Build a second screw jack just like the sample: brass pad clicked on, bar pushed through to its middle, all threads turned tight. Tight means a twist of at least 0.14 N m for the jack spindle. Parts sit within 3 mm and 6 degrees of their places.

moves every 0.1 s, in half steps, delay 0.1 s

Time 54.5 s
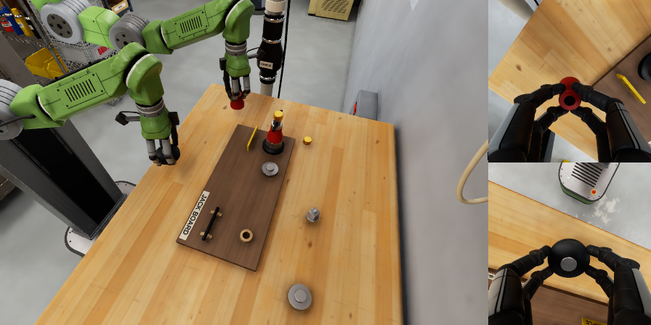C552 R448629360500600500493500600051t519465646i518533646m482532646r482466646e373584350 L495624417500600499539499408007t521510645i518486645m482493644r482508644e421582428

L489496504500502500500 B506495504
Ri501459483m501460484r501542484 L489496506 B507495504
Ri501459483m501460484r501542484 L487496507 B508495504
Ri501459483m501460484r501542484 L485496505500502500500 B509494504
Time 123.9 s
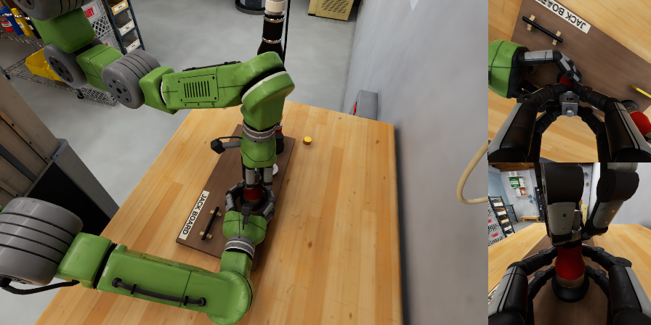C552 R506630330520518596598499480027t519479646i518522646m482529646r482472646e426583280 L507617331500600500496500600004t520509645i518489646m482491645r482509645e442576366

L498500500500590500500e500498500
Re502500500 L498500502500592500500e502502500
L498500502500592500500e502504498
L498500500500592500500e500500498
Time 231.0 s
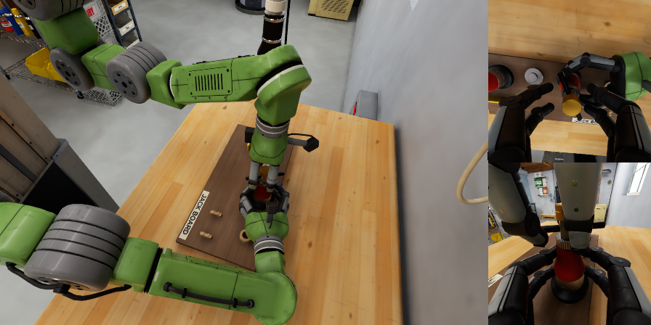C552 R512630331499518598600499501024t518480646i518520645m482528645r482472645e444584279 L513615331500600500476500403050t519533647i518467646m482467646r482533646e446572365

L500498502500480500500
L500498502500474500500
L498496502500472500500
L498492500500472500500
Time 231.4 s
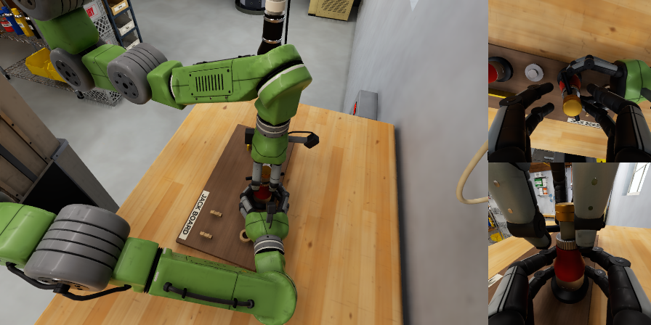C552 R512630331499518598600499501024t518480646i518520645m482528645r482472645e444584279 L513615331500600500487500401050t519533647i518467646m482467646r482533647e446572365

L498488500500476500500
L500484500500480500500
L498480500500486500500
L498478500
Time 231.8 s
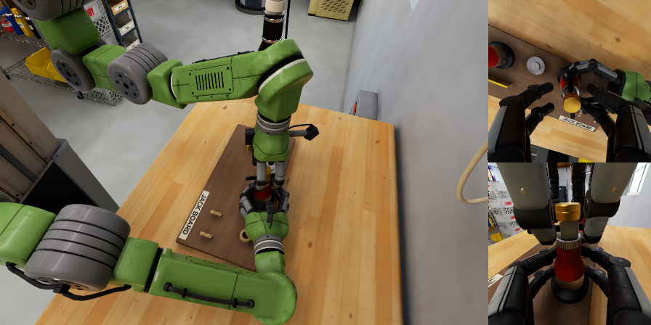C552 R512630331499518598600499501024t518480646i518520645m482528645r482472645e444584279 L513612331500600500507500400050t519533647i518467646m482467646r482533647e447572365

L496486498500498500500
L498494500
hold
hold
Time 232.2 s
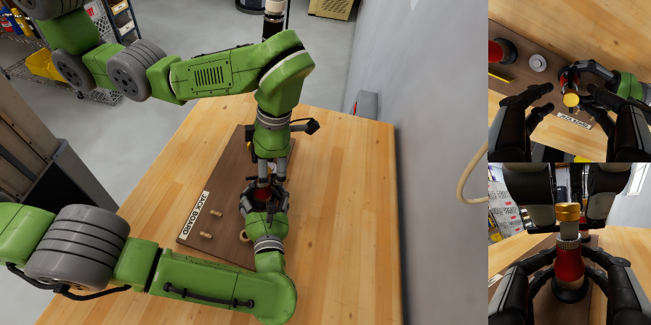C552 R512630331499518598600499501024t518480646i518520645m482528645r482472645e444584279 L513610331500600500511500401050t519533647i518467646m482467646r482533647e447570364

Rt500518492i500478491m500475492r500527490
Rt500506498i500492498m500491498r500510498
Rt500499500i500501500m500500501r500500501
Rt500499500i500501500m500501500r500499500
Rt500499500i500501500m500501500r500499500
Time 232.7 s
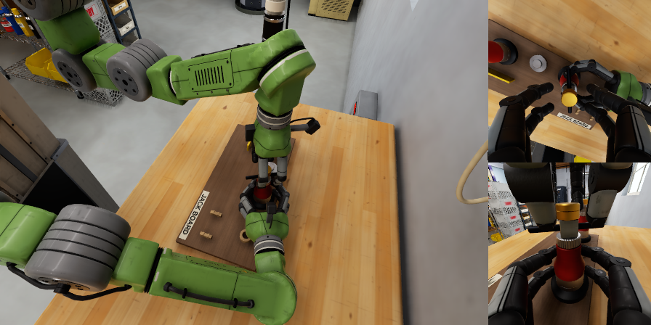C552 R512630331499518598600499501028t519478646i518522646m482530646r482470646e444584279 L513610331500600500510500401050t519533647i518467646m482467646r482533647e447570364

Rt500499500i500501500m500502500r500499500
Rt500493500i500507500m500505500r500495500
Rt500484499i500516500m500512500r500488500
Rt500480499i500520500m500516500r500483500
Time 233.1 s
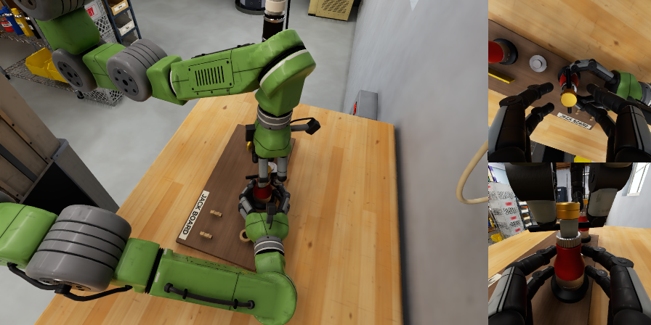C552 R512630331499518598600499501033t519475647i518524646m482532646r482468646e444584279 L513610331500600500510500401050t519533647i518467646m482467646r482533647e447570364

Rt500481500i500520501m500519501r500482501
Rt500487500i500515500r500486500
Rm500507500r500494500
Rm500501500r500499500
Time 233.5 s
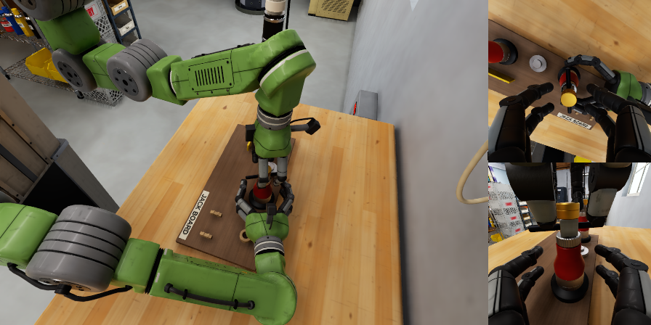C552 R512630331499518598600499501081t519451646i518548647m482552647r482447647e444584279 L513609331500600500510500401050t519533647i518467646m482467646r482533647e447570364

Rm500498500r500503500
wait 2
R499496488 L500484502t500503500i500497500m500497500r500502500
R501494476e502506490 L504468502t500508500i500492500m500492500r500508500
R504494468e503512488 L510460500t500513500i500486500m500486500r500513500
